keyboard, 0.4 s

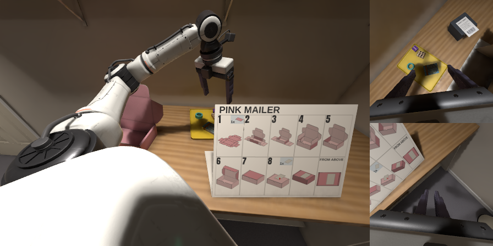R 391 305 -2, 26 92 28, 58 9 -81, 20. L 140 235 494, 30 92 26, 68 -1 -73, 107. Base. Head 54 38. Camera 1264, 0 61 79, 100 0 0

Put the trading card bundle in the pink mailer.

L> d5 f88 w11 k5 q3 j5
